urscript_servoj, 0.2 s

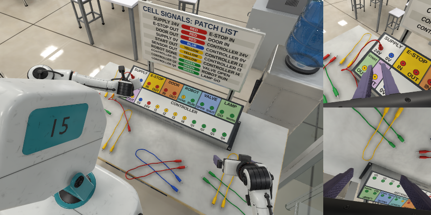R joints 13 74 6 122 79 -80 12, 469 -358 180, 54 20 -82, -34 94 0, 128. L joints 108 30 -115 96 57 -80 -58, 636 239 165, 62 39 -69, 69 -69 22, 23. Torso joints 341. Base. Camera 15 -272 981, 55 29 -79, 47 -88 0
servoj([0.2237, 1.2867, 0.1067, 2.1350, 1.3794, -1.3990, 0.2036]) # right
rq_move(0) # right
servoj([1.8891, 0.5215, -2.0114, 1.6700, 0.9991, -1.3987, -1.0163]) # left
rq_move(209) # left
set_torso([0.341])
set_base([0.000, 0.000, 0.0000])

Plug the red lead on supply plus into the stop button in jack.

servoj([0.2255, 1.2870, 0.1043, 2.1353, 1.3786, -1.3991, 0.2047]) # right
servoj([1.8895, 0.5869, -1.9245, 1.6457, 1.2312, -1.3692, -1.1893]) # left
set_base([0.000, 0.000, -0.0002])
